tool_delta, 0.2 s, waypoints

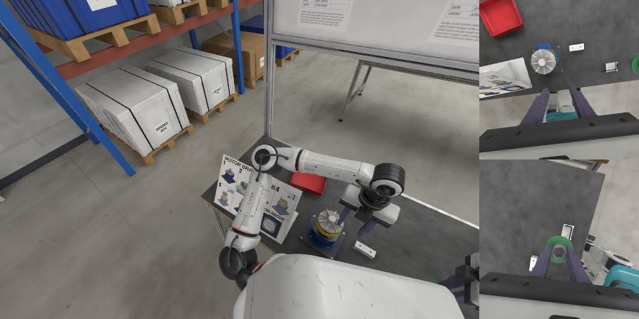R 545 760 100, 0 100 0, -59 0 -81, 36. L 304 660 271, 0 100 0, 78 0 -63, 52. Base. Camera 989, -7 74 67, 100 9 0

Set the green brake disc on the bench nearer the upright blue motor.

R482464532501500497465 L530479533500500496500 B500500500
